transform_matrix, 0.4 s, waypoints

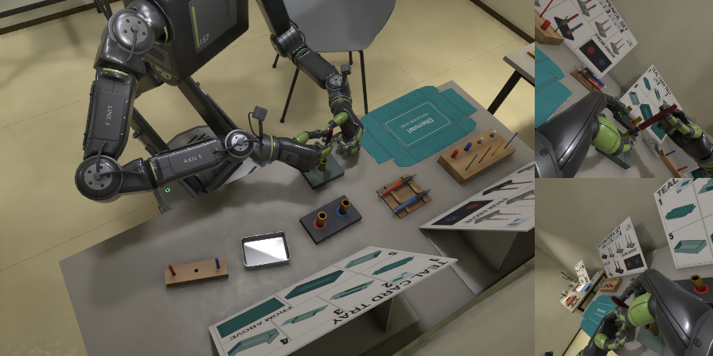R 489 -55 897, 19 96 -22, 98 -19 0, 2, tips 15 34 124, 16 57 125, 7 45 63, -10 43 56, -22 42 51. L 489 0 818, 0 -100 0, -100 0 0, 40, tips 15 -19 125, 24 -74 125, 6 -74 126, -10 -40 66, -21 -39 60. Base. Camera 714 -633 1640, -31 45 -84, 80 60 3
right matrix: 0.042 0.981 0.188 0.489 0.212 -0.192 0.958 -0.055 0.976 0.000 -0.217 0.897; gripper: 0.002; thumb: 0.015 0.034 0.124; index: 0.016 0.057 0.125; middle: 0.007 0.045 0.063; ring: -0.010 0.043 0.056; little: -0.022 0.042 0.051
left matrix: -0.001 -1.000 0.004 0.489 0.002 -0.004 -1.000 0.000 1.000 -0.001 0.002 0.818; gripper: 0.040; thumb: 0.015 -0.019 0.125; index: 0.024 -0.074 0.125; middle: 0.006 -0.074 0.126; ring: -0.010 -0.040 0.066; little: -0.021 -0.039 0.060
base: 0.000 0.000 0.000

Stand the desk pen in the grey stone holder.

right matrix: 0.041 0.981 0.188 0.489 0.212 -0.193 0.958 -0.054 0.976 0.000 -0.216 0.888; gripper: 0.000; thumb: 0.016 0.043 0.121; index: 0.017 0.049 0.122; little: -0.021 0.041 0.051
left index: 0.024 -0.074 0.126
